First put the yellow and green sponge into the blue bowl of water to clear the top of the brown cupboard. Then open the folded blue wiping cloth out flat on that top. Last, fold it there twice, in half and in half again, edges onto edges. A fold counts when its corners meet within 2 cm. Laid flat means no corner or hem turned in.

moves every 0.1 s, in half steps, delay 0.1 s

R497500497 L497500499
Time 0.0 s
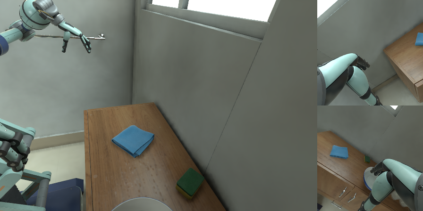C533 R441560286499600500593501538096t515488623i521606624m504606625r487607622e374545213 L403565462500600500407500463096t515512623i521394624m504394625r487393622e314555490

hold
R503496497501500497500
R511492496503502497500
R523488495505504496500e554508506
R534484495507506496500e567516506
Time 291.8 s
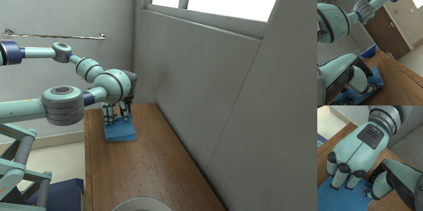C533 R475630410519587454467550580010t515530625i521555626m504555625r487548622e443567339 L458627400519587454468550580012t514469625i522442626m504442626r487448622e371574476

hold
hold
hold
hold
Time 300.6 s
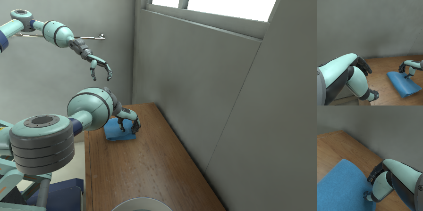C533 R481631393500600500593500538026t515526625i521568625m504566626r487568621e453562301 L438593449524577440407500463052t515487625i521420626m504420625r488419622e321541488

Rt500505499i500495500m500494499r500495500
Rt500505499i500495500m500494499r500495500
Rt500505500i500495500m500494500r500495500
Ri500495500m500495500r500495500
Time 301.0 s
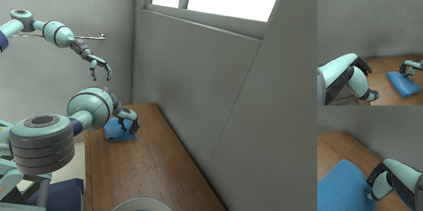C533 R481631393500600500593500538015t515531624i521563625m504559625r487561621e453562301 L438593449524577440407500463052t515487625i521420626m504420625r488419622e321541488

Rt500504500i500495500m500495500r500495500
Rt500506500i500494500m500494500r500495500
Rt500506500i500494500m500495500r500495500
Rt500506500i500494500m500494500r500495500
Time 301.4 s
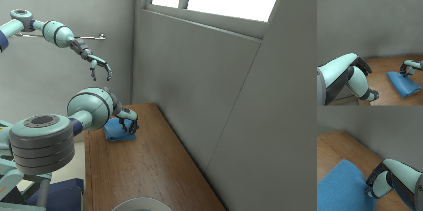C533 R481631393500600500593500538005t515535625i521558626m504553626r487555622e453562301 L438593449524577440407500463052t515487625i521420626m504420625r488419622e321541488

Rt500508499i500493499m500494499r500495500
Rt500505499i500492499r500495500
Ri500491498r500496500
Rt501521493i499488496m501492496
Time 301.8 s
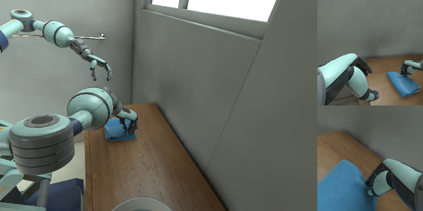C533 R481631393500600500593500538003t515534626i521554627m503550627r487549622e453562301 L438593449524577440407500463052t515487625i521420626m504420625r488419622e321541488

Rt503536485i498481492m502488494
Rt506547475i497476487m503485491
hold
hold
